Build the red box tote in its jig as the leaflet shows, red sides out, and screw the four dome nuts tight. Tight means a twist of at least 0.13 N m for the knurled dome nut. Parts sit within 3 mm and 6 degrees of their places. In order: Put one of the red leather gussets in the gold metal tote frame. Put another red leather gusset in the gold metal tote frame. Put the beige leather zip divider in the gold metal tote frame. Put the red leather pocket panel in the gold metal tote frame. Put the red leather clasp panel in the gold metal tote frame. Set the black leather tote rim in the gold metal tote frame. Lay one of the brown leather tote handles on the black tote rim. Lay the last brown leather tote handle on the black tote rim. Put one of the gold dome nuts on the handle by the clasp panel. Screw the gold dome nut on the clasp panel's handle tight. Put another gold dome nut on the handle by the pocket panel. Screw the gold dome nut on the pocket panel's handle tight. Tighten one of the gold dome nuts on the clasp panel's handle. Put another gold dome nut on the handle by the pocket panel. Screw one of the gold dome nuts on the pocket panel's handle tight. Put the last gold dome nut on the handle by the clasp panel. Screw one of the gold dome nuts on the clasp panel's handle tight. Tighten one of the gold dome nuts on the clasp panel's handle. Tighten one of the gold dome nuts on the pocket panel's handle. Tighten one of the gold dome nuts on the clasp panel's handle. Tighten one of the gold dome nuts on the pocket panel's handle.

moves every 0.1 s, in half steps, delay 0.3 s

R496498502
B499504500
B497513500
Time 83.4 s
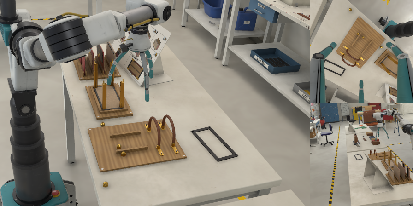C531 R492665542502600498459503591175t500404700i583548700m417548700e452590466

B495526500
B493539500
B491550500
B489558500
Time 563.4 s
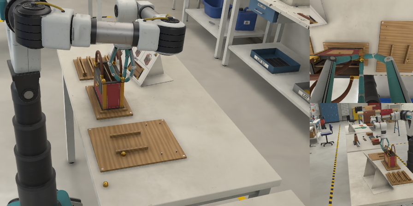C531 R482688599500600503481503402021t500483699i515508699m485508699e515604518

Rt500511496i487493495m514492495
Rt500513496i485492494m516491494
hold
hold
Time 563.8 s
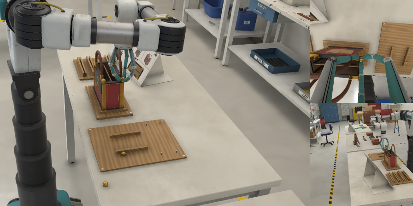C531 R482688599500600503484503401016t500485699i511506699m487507699e515604518

R494498502500544500500
R494498502500586500500
R494498502500622500500e500506498
R496496502500636500500i485496495m515490494
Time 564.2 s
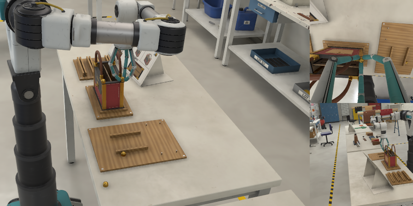C531 R483688599500600503483503401013t500487698i510505698m486507700e515604518

R496496502500640500500i484498494m513488494
R496496504500634502500t500506498i487499496m509491496
R496498504500598500500t500502500i496499499m503497499
R496498504500556500500t500499500i501500500m499500500
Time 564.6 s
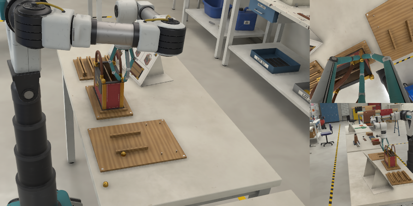C531 R482688597502600502428503431012t500489698i512502698m489509699e515605518

Rt500499500m498499500
R496496504500502500500t500498499i500502499m497499500
R496498502500460500500t500498500i500502500m496500500
R496498502500414500500t500496500i502504500m495500500e502490496
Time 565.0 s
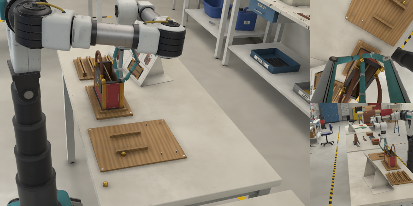C531 R481688595502600501403503475016t500487699i514501699m490511699e515606518

R496498500500380500500t500497500m496501500
R498498500500364500500i501503499
R498498500500360500500t500499500i501502500m499500500
R498498500500366500500t500499501i497503501m502497500
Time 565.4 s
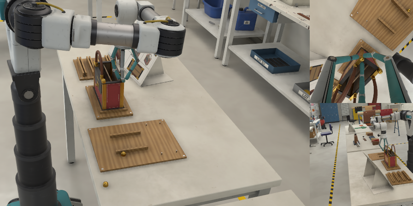C531 R481688596502600502412503452022t500484698i516504699m485511699e515606518

R498498502500402500500t500501501i497502501m503496500
Rt500502501i496500501m504496500
Rt500503501i496498500m504497500
Rt500504500m503498500
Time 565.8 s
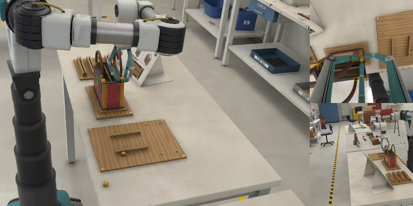C531 R482688598500600503469502405024t500482699i516508699m484510699e515604518

Rt500502499i497498499m504498499
Rt500506497i492496497m509495496
Rt500511496i487493495m515492494
R496498500t500512496i486492494m516491493
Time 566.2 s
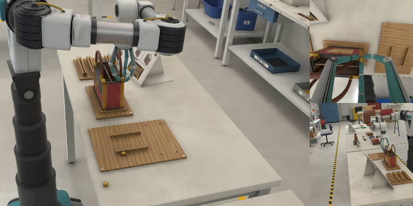C531 R482688599500600503484502401018t500484700i512507700m486508700e515604518

hold
hold
hold
R494498500500500500500
hold
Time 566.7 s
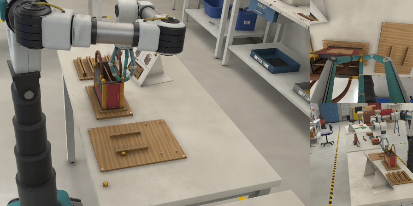C531 R483688599500600503484503401014t500486698i510505698m486507699e515604518

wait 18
R494498502500542500500
R494498502500586500500e500500498
R496498502500622500500
R496496502500634500500i485496495m514490495
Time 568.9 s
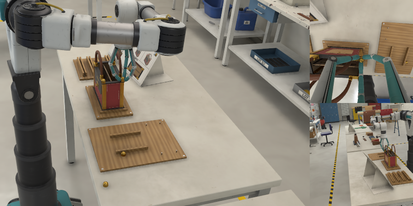C531 R482688599500600503483503401014t500486698i510505698m486507699e515604518

R496496502500638500500t500507498i483498495m512488495
R496496502500632500500t500505498i488499496m509490496
R496498502500598500500t500502500i496500499m503497499
R496498502500556500500t500499500i501500500m499500500
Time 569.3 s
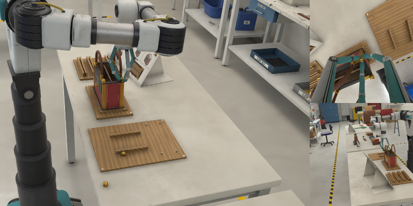C531 R482688597501600502428503431012t500489698i512502698m489509699e515605518

Ri501501500m498500500
R498498502500500500500t500498500i501502500m497499500
R498498502500458500500t500498500i501503500m496500500
R498498502500414500500t500497500i501503500m496500500
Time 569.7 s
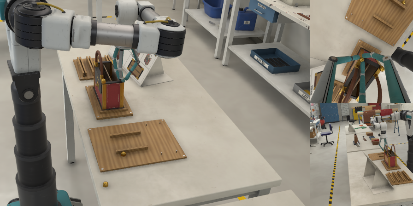C531 R481688595502600501403502475016t500487698i515501699m490511699e515606518

R496498502500380498500t500499500m497500500
R496498500500366498500t500499500i502502500e502486496
R496498500500360498500t500498500i501503500m498499500
R498498500500366500500t500499502i497503501m500497501
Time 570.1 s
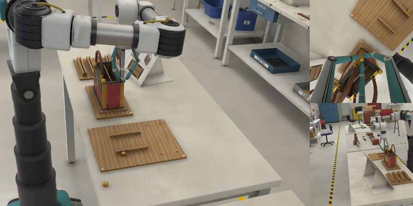C531 R482688596502600502412502452021t500484698i516504699m486511699e515606518

R498498502500402500500t500502502i495502501m503496501
Rt500503501
Rt500501499i499500499m502499499
R496498500t500506498i493496498m507496497
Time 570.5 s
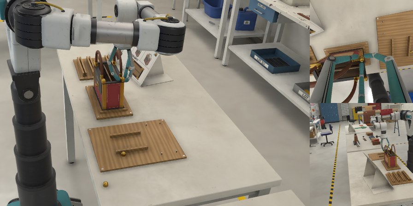C531 R482688598500600503469503405022t500483699i516507699m484510700e515604518

Rt500510497i488493496m513493495
Rt500514495i484491494m517490493
hold
Rt500511496
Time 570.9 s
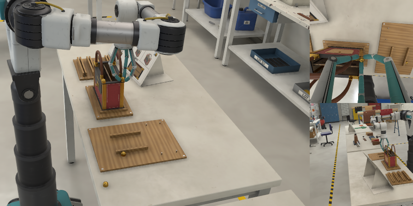C531 R482688599500600503484503401016t500485699i511507699m486508700e515604518

hold
hold
R494498500500542500500
R494498500500586500500
R494498502500622500500
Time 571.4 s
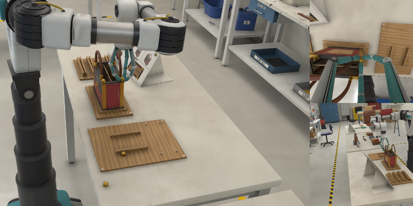C531 R483688599500600503484503401013t500488698i509505698m485507700e515604518

R496498502500636502500i484496494e500506496
R496498502500638502500i483498494m514488494
R496496502500632500500t500507498i487498496m510490496
R494496502500598500500t500502500i495500499m503496499
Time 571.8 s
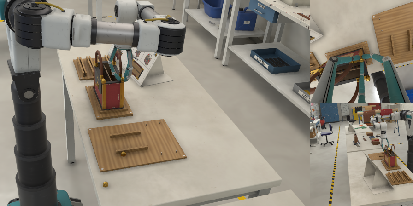C531 R482688597501600503442503418012t500489698i511502698m489509699e515605518

Rt500499500i501500500m499500500
Rt500499500i501501500m497499500
R496498504500500500500t500499500i501502500m496499500
R496498502500460500500t500498500i500503500m496499500
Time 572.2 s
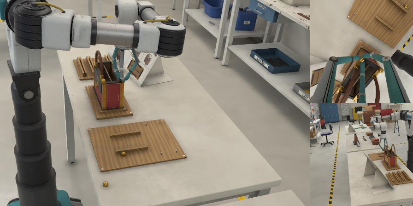C531 R481688595502600501404503472014t500488699i513501699m490511699e515606518

R496498502500416500500t500496500i502504500m495500500
R498498502500380498500t500496499i501504499
R498498502500364498500t500498499i501503499m499501500
R498498500500358498500t500499500i501503500
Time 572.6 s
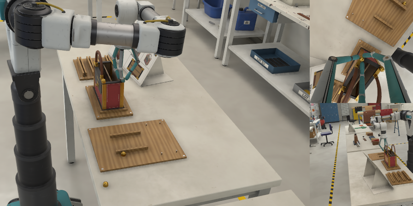C531 R481688596502600502406502467019t500486699i516502699m486511699e515606518

R498498500500366500500t500499502i498503501m501497500
R496498500500402500500t500501502i497502501m503496500
R498498500t500502501i497500501
Rt500505500i496498500m504498500
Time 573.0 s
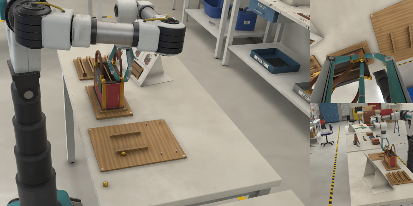C531 R482688598501600503453503412024t500482698i517507698m484512699e515605518

Rt500502500i499499500m501499500
R496498500500500500500t500506498i494497498m506496498
Rt500510496i490494496m512493495
Rt500513495i486492494m516491494
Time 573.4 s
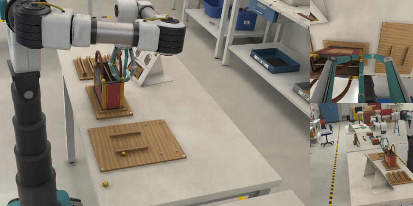C531 R482688599500600503484503401018t500484700i513507699m486508700e515604518

hold
Rt500508497
Rt500506498i489495495m512494495
Ri488495495
hold
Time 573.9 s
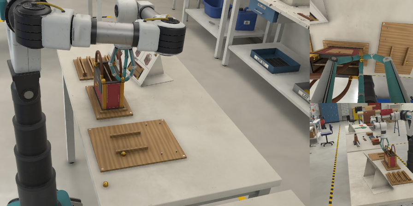C531 R482688599500600503484503401012t500489698i511505698m487506699e515604518

Rt500507498i487495495m513494495
hold
R496498500500508500500
R496498502500536500500i486495495m514494495e502496494
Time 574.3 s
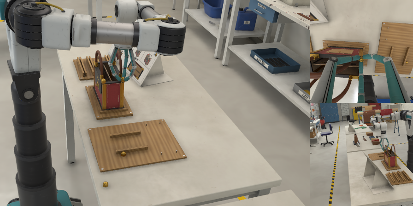C531 R482688599500600503484503401012t500489698i511505698m487506699e515604518

R496498502500566500500
R496498502500588500500m514493495
R496498500500592500500
R496498500500566500500i484496495m512491495
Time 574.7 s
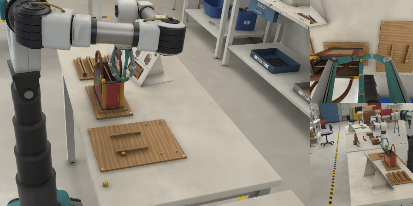C531 R482688599500600503474503403012t500489698i511505698m488507699e515604518

R496498500500538500500
hold
hold
hold
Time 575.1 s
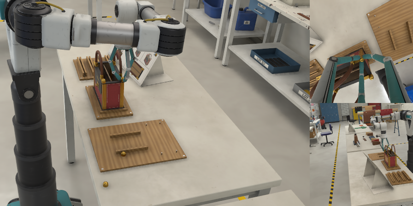C531 R482688597501600503435503424012t500489698i512505698m488507699e515605518

R496498502500504500500
R496498502500532500500t500508497i484497494
R496498502500564500500
R496498502500590500500
R496498502500596500500
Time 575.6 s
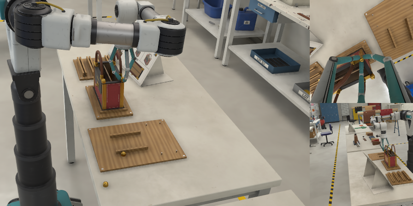C531 R482688597501600503432503427012t500489698i512505698m488507699e515605518

R496498502500574500500t501507498i483498495m511489495e502500494
hold
Rt501508497i482499494m508485495
hold
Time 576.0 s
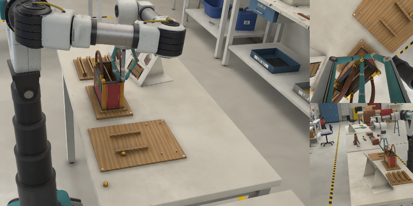C531 R482688596502600502409503459013t500489698i512505698m490510699e515606518

Rt501509497m508484495
hold
Rt500505499i492499498m504492498
Rt500501500i501500500m501500500
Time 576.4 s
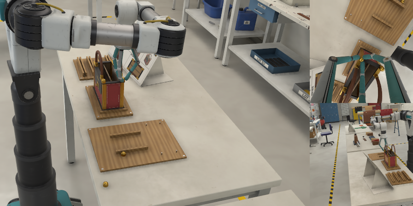C531 R481688595502600502403502476013t500488698i510505698m490510699e515606517

R496498506500502498500t500499500m499501500
Rt500498500i501501500m498501500
R496498504500478498500t500498500i500501500m497501500
R496498502500436500500t500497500i500502500m497501500
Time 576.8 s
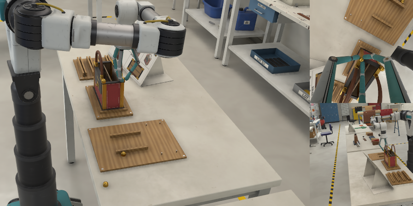C531 R481688595502600502403502476015t500487698i512506698m490511699e515606518

R498498500500396500500t500498500i500502499
R498498500500370500500
R498498500500362500500
R498498500500358500500
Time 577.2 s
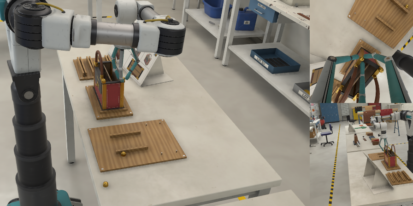C531 R481688596502600502409503459021t500484698i515507699m487512699e515605518

R498498500500382500500t500502501i499499501m501495500
R498498500500424498500m501495501
Rt500503501m502496501
R496498500500490500500t500499500i497499501m503498500
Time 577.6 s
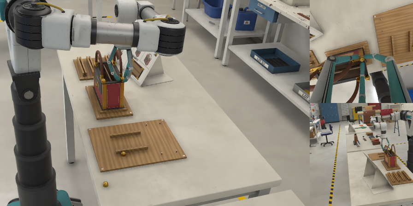C531 R482688598500600503462503408022t500483698i514508698m486512699e515605518

Rt500503499i498499499m504498498
Rt500507497i493496497m509495496
Rt500512496i488493495m514492494
Rt500513496i487493495m516491494
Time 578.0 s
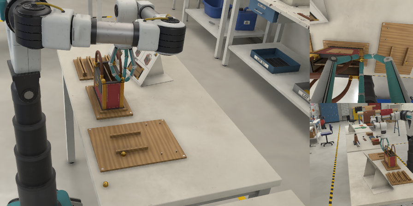C531 R482688599500600503484503401018t500484700i513507699m487508700e515604518

hold
Rt500511496
hold
R494498500500516500500
R494498502500544500500i487494495m515492494e500498498
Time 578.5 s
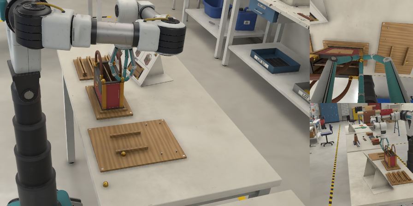C531 R482688599500600503483503401014t500487699i510506698m486507699e515604518

R496496502500572500500
R496496502500588500500
R496498502500578500500i485496494m513491494
R496498502500552500500i484496494
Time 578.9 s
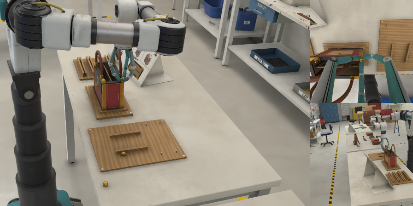C531 R482688598500600503471503404012t500489698i512504698m488507699e515604518

hold
hold
hold
hold
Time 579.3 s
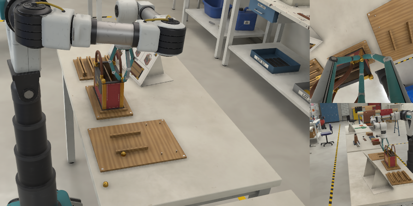C531 R482688597501600503436503423012t500489698i512505698m489507699e515605518

R496496502500526500500t500508498i483497494m512490495
R496496502500552500500
R496496502500576500500
R496496502500580500500
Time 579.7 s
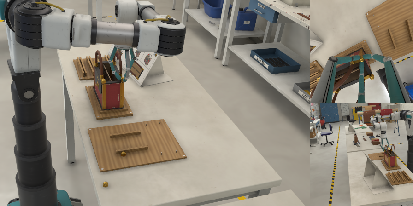C531 R482688597501600503435503424012t500489698i512505698m489507699e515605518

R496498502500560500500
hold
Rt501508497i483498494m511487494
hold
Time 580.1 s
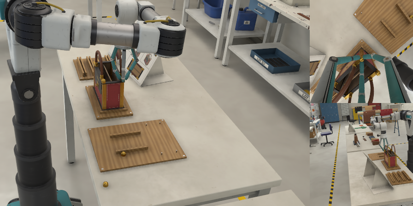C531 R482688596502600502411502455013t500488698i512505698m489509699e515606518

Rt501509497m510485494
R496496504
Rt500504499i491499498m505492498
R496496504500500498500t500500499i500500501m501500500
